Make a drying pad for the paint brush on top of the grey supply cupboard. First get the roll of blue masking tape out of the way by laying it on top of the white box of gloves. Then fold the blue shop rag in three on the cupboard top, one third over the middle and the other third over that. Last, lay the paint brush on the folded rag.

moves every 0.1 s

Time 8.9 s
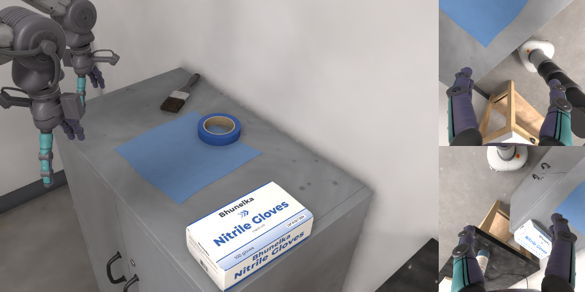C538 R445597364500600500512500599083t500450596i508549597m492549597e407547322 L434617434500600500489500401083t500550596i508451597m492451597e404541401

hold
R500502500 L500502500
R500509500e500509500 L500509500e500509500
R500518500e500518500 L500518500e500518500
R500524500e500523500 L500524500e501523501
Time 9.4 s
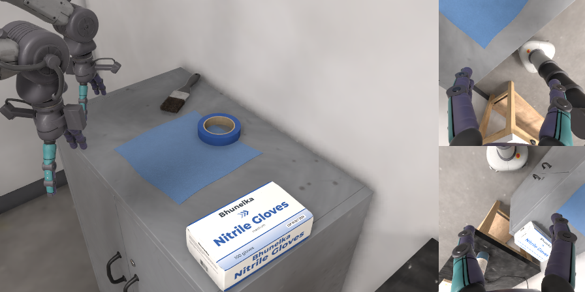C538 R445603364500600500512500599083t500450596i508549597m492549597e408551322 L434622434500600500489500401083t500550596i508451597m492451597e405544401

R500525500e501522500 L500525500e502522502
R499524500e501521500 L499524500e501521501
R499521500e500521500 L499521500e500521500
R500518500e499521500 L500518500e498521499
R500511500e499518500 L500512500e496518497
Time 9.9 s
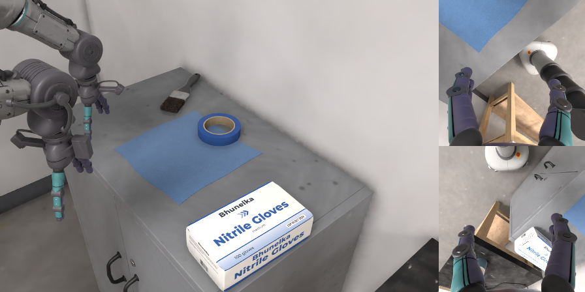C538 R445613364500600500512500599083t500450596i508549597m492549597e408562322 L434633434500600500489500401083t500550596i508451597m492451597e405556402

hold
hold
hold
hold
hold
